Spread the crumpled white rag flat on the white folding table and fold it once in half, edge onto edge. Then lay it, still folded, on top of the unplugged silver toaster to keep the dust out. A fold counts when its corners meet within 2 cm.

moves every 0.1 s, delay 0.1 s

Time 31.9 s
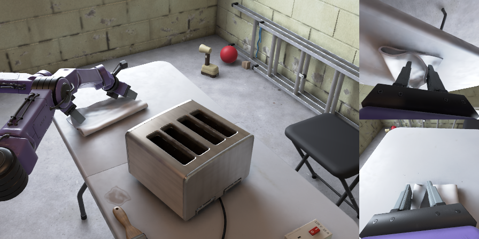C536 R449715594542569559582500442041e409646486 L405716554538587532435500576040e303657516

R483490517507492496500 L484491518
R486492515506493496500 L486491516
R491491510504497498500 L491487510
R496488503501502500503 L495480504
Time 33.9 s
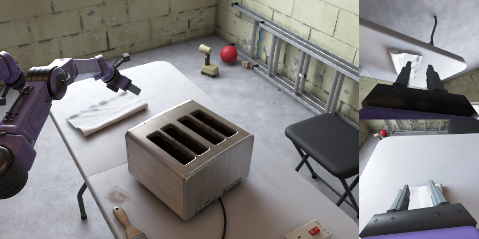C536 R454707589548572550572500430051e408638485 L380694544538587532435500576040e276645520

R500531501
R500524500500498501500
R500517500
R500508500
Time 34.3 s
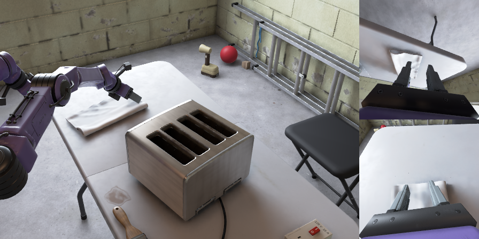C536 R454717589546573551574500433051e410644486 L380694544538587532435500576040e276645520

hold
hold
R500503500499500500490
R500503499499500500490
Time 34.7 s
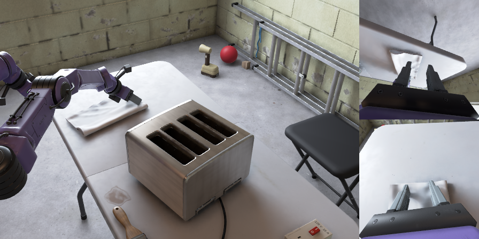C536 R454719589545573551575500433051e410646486 L380694544538587532435500576040e276645520

R500503499499500500490
R500503499500500500490
R500503500500500500490
R500503500499500500490
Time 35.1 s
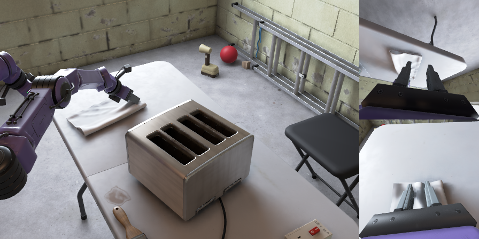C536 R454719589546573551575500434031e410645486 L380694544538587532435500576040e276645520

R500503500499500501490
R500503499499500501490
R500503499500500501490
R500503499500500500494
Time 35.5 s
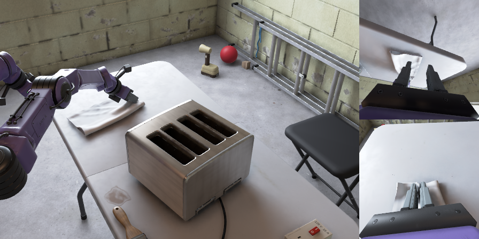C536 R454719589545573551575500434013e410646486 L380694544538587532435500576040e276645520

R500503500500500500495
R500504500499500500500
R500502500
R499496498
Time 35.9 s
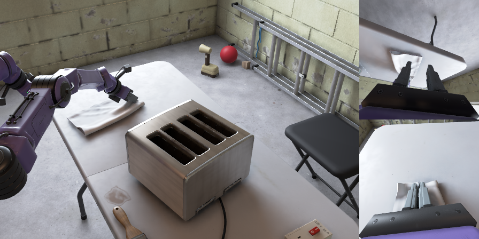C536 R454718589545573551575500434009e410645486 L380694544538587532435500576040e276645520

R498487496
R495474494501501500500
R493461491
R491451487502501501500
